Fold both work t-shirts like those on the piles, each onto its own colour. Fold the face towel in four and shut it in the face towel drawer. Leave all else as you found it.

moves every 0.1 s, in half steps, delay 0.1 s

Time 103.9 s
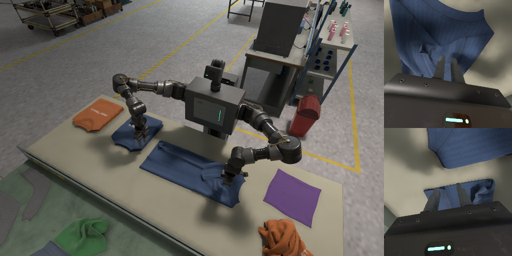C546 R421772474496600492543509590040e391684527 L555779405492599514471512405015e615684391

L482566513508486503500
L494566505503490501500
L498554501500492500500
L500540500
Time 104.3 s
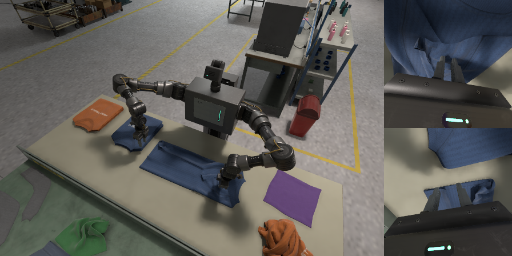C546 R421772474496600492543509590040e391685527 L552792407490598518480516403015e612693389

L500522500
hold
hold
hold
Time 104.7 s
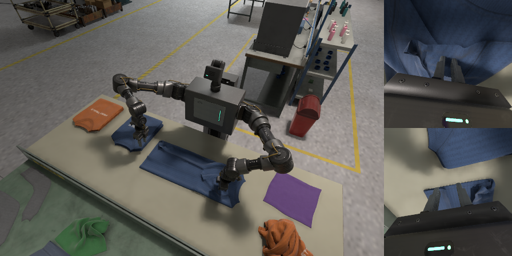C546 R421772474496600492543509590040e391685527 L552795407490598518482516403015e612695388

L501502506496500500513
L502502513492500502527
L502502517490500503500
L504502516490498503526
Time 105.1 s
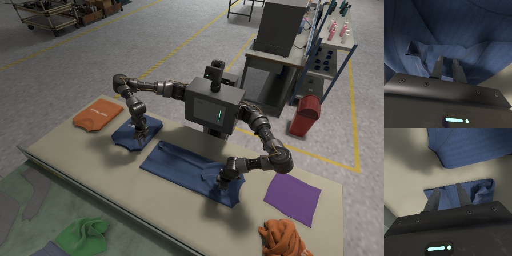C546 R421772475496600492543509590040e391685527 L552795409489598513482511402042e612695388

L504504516
L504504516496500500514
L504504516
L504504516497500499514
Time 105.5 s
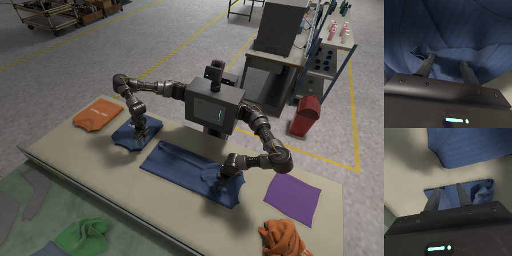C546 R421772474496600492543509590040e391685527 L552795412488599509482507402069e611695388

L504504518498500501500
L504504518498500501515
L505504520
L504504518500500500514e487498500
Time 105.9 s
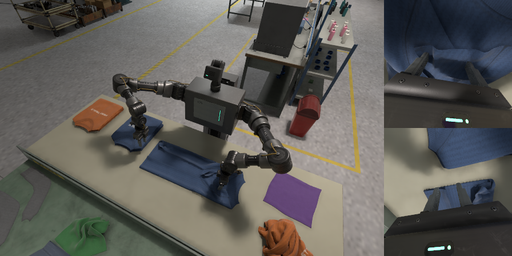C546 R421772474496600492543509590040e391685527 L553795415487599507482504402097e610696388

L504504518500500500500
L504506516
L504504512
L504504507
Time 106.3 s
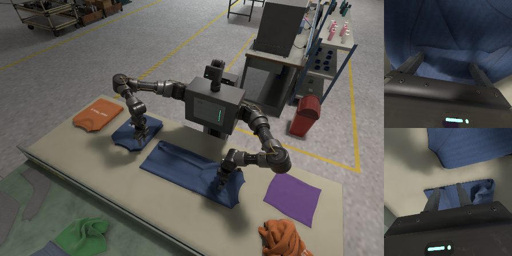C546 R421772474496600492543509590040e391684527 L553795419487599505483503402110e608695388

hold
hold
L504494500498504492495
L506482495495508485490
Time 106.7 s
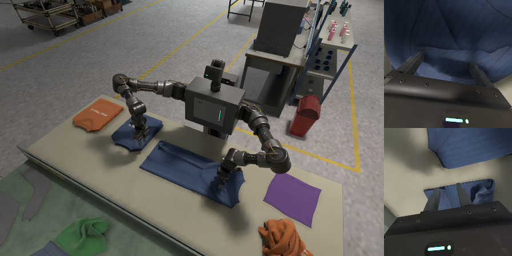C546 R421772474496600492543509590040e391684527 L554795419490599504481502402110e607694388

L501464488493514481490
L493448481491522482490
L480442481494530487487
L464444482497536495482
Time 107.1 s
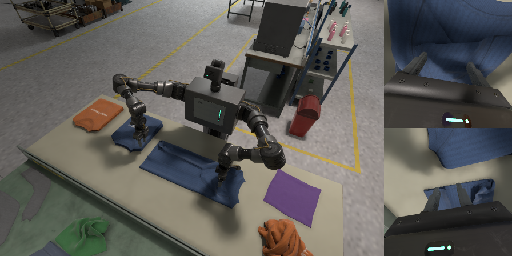C546 R421772474496600492543509590040e391684527 L551785415500600500465500406080e597684389

L446448486499538498500
L435452490500538500492
L421458494500540500500e437462518
L416464497500540500493e432466520
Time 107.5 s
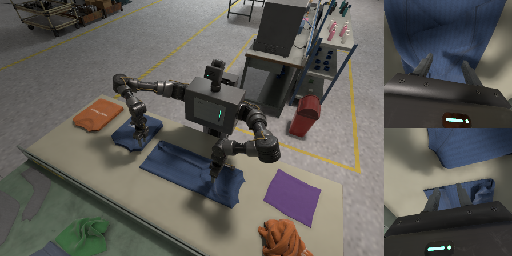C546 R421772474496600492543509590040e391684527 L538776413500600500441500419063e588676392

L413468500500540500500
L416474501500536500497
L429480501498530501500
L446488500498522501500
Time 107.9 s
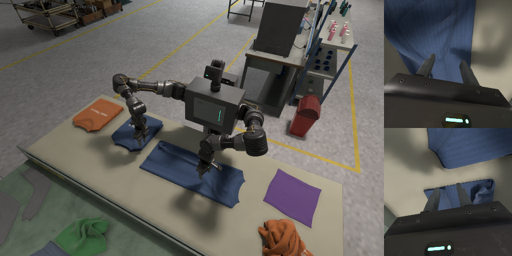C546 R421772474496600492543509590040e391684527 L523771414501600500425500434060e574672397

L469494500501514502500
hold
hold
L502500499
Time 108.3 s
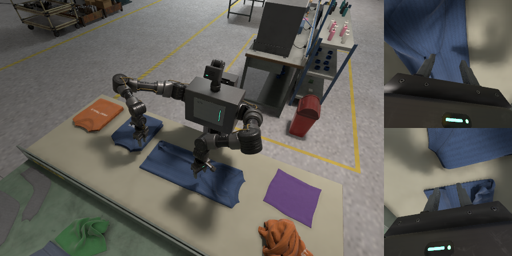C546 R421772474496600492543509590040e391684527 L519770414500600500421500439060e572671398

hold
B499500496
B497500486
B494500471
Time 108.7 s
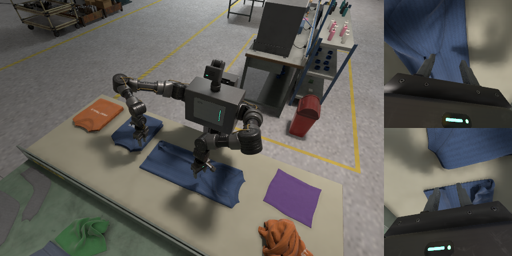C546 R421772476496600492545509589040e391684530 L518770414500600500420500440060e570671398

R500498504 B490500456
L498498505 B487501444
R499500505 L498498504 B485501435
R501500504500502500500 L498498504 B484501430
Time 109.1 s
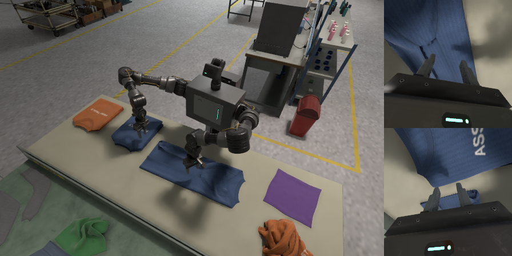C546 R417772507495600493560509579040e396684559 L501770427500600500410500456060e552671400

B483501428
B484501430
B485501434
B487501443
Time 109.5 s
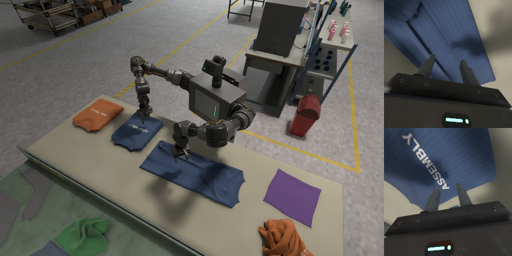C546 R419772536494600494574509567040e410684596 L486770443500600500404500473060e529671408

B489501455
R500500497 B492500469
R499498494 L502502494 B496500484
R499500492 L503502492
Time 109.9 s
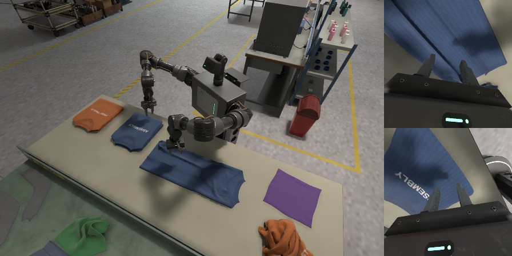C546 R422772553493600495581509559040e420684613 L480770453500600500402500483060e519671414

R499500494500498500500
hold
hold
R502500501 L499498502
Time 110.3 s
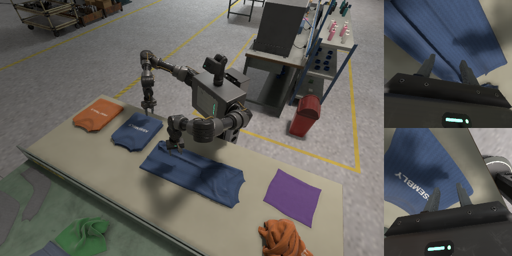C546 R422772552493600494580509559040e420685613 L480770452500600500402500483060e519671413

R508500489500492500500 L490502497500504500500
R516500475503484500505 L477506491500508500497
R524500460504474498500 L462510487500512500507
R530502452506466499500 L453510486500516500505
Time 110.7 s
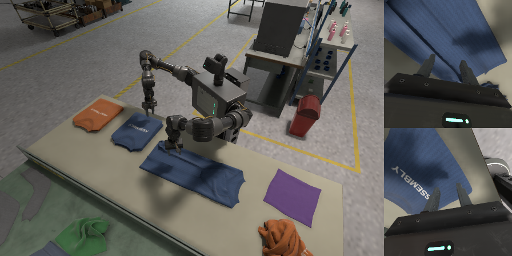C546 R425772547494600495574508567044e418683607 L476771451500600500401500487057e518673415

R533502447504460498500 L447512484499518502500
R533500447504460498500 L447512484499518502500
R530502448504462498500 L449514485499518502500
R530504448504462498500e496488428 L449514485499516502497
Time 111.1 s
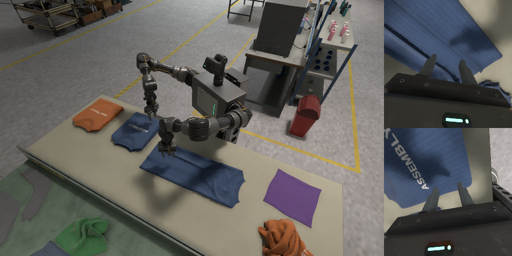C546 R431773537496600497553505585045e416682592 L466774448500600500400500500055e513676419

R529506449504460498503 L449514485499516502500
R530506452503460500500 L449512488500516500500
R530506455501460498496 L452512488500516500500
R528506458501462498500 L455510490499514502496
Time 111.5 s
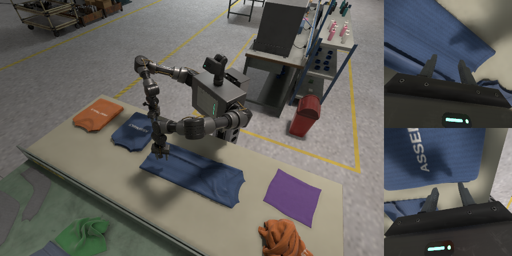C546 R437774527498600498527502596048e415680579 L456776445500600500401500511052e507679424

R525506459501462498500 L457510491499514502500
R523508458501460498500 L457512494499514502500
R520508458501460498500 L462514495500512500500
R518510461501460498500 L464514496500512500500
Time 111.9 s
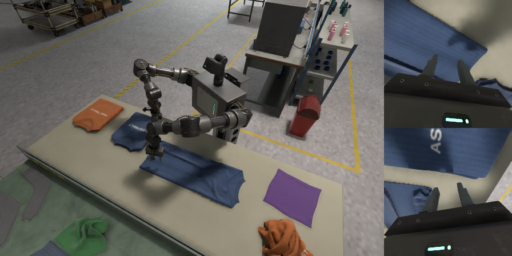C546 R442776519499600499500501600044e416681568 L447779444500600500402500521048e502682430

R517510463501460498500e507498456 L465514497499510502500
R516510465500462500504 L467514498499510502497
R516508465500462500500 L467514501499510502500
R515510466500462500500 L469514502500510500496e481532526
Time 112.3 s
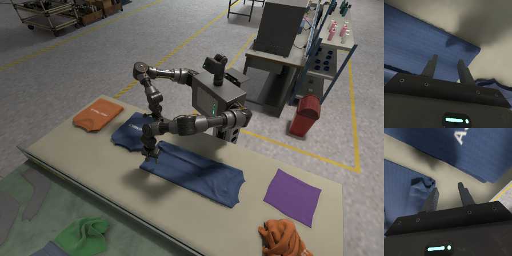C546 R445778511500600500473500596048e418682559 L440782443500600499404500528045e498686436

R511512468500460500497 L470514501500508500500e482540522
R509514470500460500500 L472514502500508500500e482540524
R509514470500460500507 L473514500500508500500e482530532
R510514473500462500500 L474514501500508500500e483528534
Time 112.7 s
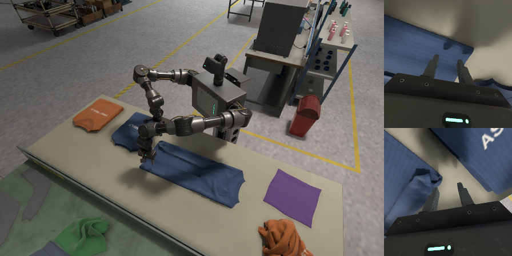C546 R447780505500600500448500585045e419683552 L434785444500600500406500534044e494694442

R510514473498462499500 L474514501499508502500
R509518474498460499500 L476516502499506502497
R507520473499460502500 L476516502500506500507
R506520475499462502500 L478514504500506500500
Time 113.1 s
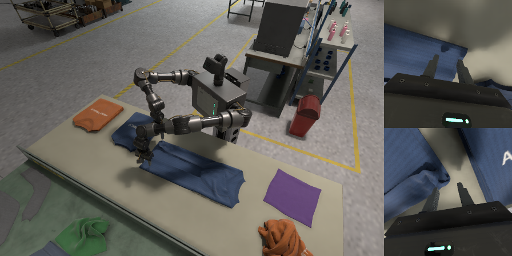C546 R449784500500600500426500567045e421686546 L429788444500600500408500538041e491700449

R505520476500462500500 L479514505500506500500
R504520481500462500500 L481514506499504502500
R503516485500468500500 L484512505499504502500
R503510490500476500500 L489508505
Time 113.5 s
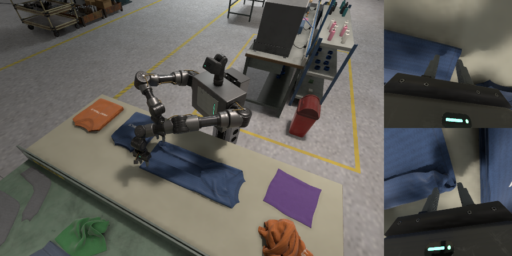C546 R449788496500600500411500545045e422688542 L425791445499600500409500542041e489706456

R502506494 L493504503500502500500
hold
R500500500
hold
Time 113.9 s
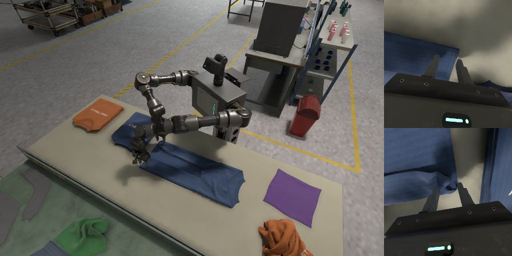C546 R450788495500600500409500542045e423689541 L425791445500600500409500542041e489707458

hold
R501510498498500499500 L501506498
R502520497497500498500 L503514500
R504528495498500496500 L504520498
R502526494498500496500 L502520497
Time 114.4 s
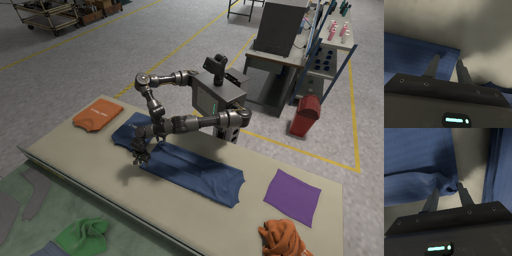C546 R450792495502600499409502542045e422692541 L425793445500600500409500542041e489709458

R502526497498500496500 L502520497
R501524498498500496500e495516504 L502518497500500500497
R500518500e498506503 L503510500500500500509
Re499504502 L503506500
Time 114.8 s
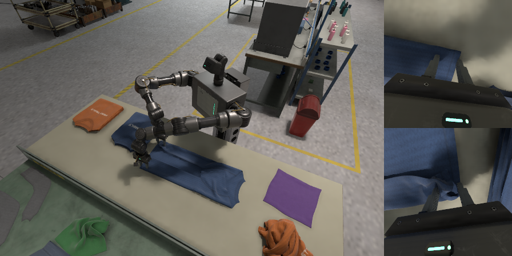C546 R450796494504600497409505542045e421695541 L425796445499600500409499542038e489711457

hold
hold
hold
hold
hold
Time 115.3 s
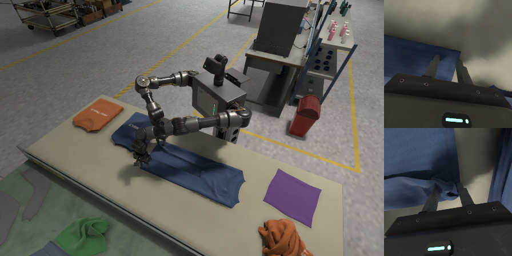C546 R450796494504600497409505542045e421695541 L426796445499600500409499542040e489711457

R501504498500500497491 L503506500500500500492
R505504496500500497490 L504506501500500500490
R507504497500500500490 L506506499
R508504496500500500490 L506506499501500498490
R507504497500500500490 L507506497501500498490
